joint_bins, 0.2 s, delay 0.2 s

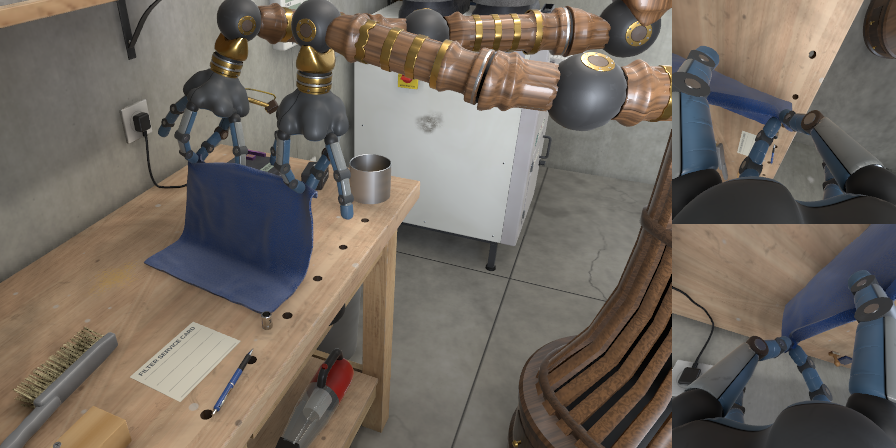R joints 22 87 -63 36 60 -82 -23, 1029 -350 343, 38 -4 -93, 77 57 29, 0, tips 0 2 175, 116 0 177, 3 21 173, -115 0 177. L joints -10 91 -73 37 75 -96 62, 860 -149 343, 8 -4 -100, -95 -30 -7, 0, tips 0 3 178, 116 0 177, 4 -16 177, -115 0 177. Torso joints 279. Camera 1122 749 820, -28 -81 -52, -94 34 -2

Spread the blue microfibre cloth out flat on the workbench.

131 122 128 125 129 120 122 0 128 128 128 128 128 128 128 128 128 128 128 128 126 119 128 135 125 129 137 0 128 128 128 128 128 128 128 128 128 128 128 128 128
